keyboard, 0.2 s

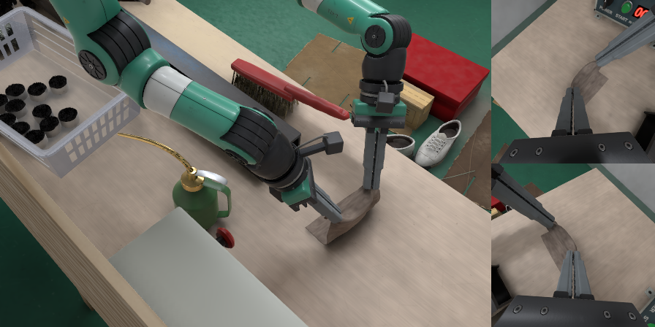R 138 766 499, 56 83 3, 5 0 -100, 2. L 208 766 564, -3 83 -56, -100 -1 5, 2. Base. Camera 852, -1 79 62, 100 1 0

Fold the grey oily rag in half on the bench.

R> d9 f15 s9 j1 z2 L> d9 f15 s10 i1
